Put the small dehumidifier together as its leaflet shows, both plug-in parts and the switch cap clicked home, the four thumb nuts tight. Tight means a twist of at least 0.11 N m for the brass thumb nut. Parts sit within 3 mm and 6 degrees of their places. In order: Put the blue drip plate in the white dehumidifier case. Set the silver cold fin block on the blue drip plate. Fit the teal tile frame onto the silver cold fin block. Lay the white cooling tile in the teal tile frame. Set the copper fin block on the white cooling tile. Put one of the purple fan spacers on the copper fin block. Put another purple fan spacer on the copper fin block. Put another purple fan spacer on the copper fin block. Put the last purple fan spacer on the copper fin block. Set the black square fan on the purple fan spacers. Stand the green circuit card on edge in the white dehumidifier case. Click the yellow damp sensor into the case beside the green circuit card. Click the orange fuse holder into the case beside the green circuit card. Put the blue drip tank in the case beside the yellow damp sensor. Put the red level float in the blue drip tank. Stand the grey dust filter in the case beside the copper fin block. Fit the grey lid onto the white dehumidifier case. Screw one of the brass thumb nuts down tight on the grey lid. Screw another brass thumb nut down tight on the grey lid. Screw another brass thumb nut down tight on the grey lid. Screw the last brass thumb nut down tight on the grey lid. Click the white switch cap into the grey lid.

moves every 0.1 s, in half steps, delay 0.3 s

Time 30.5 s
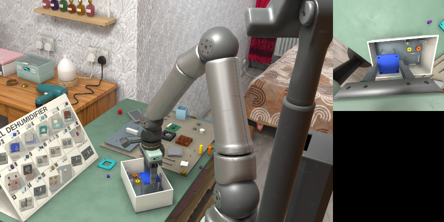C528 R492706505500600501465499594059e535575473

R498546502
R498548502
R498548502
R498546502
R498540502
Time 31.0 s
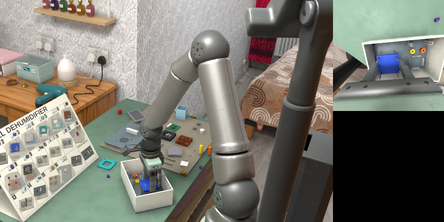C528 R492716505500600501465499594059e530579479

R498532502
R498522502
R498512502
hold
hold
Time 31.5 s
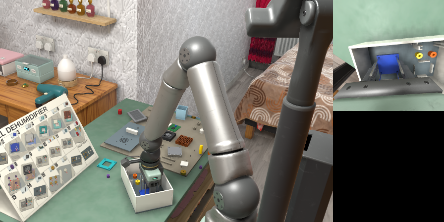C528 R492727505500600501465499594059e523585486

hold
R498500502
hold
hold
R498500502500500500514
R498500502500500500504
R500500500
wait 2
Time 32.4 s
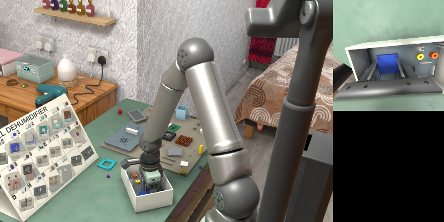C528 R492728506500600501465499594071e522586487

hold
R500478500
R500454500
R502430500
R503414505
R509414522500504500500
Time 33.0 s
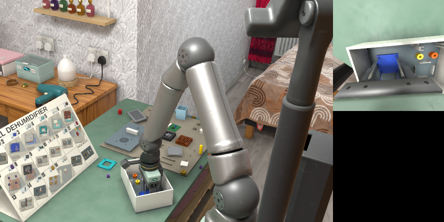C528 R492726505500600501465499594063e523585486

R514426545500510500513
R521452572500512500500
R529480591500512500500e529514533
R531502600498512500500e522526552
R533510602500512500500
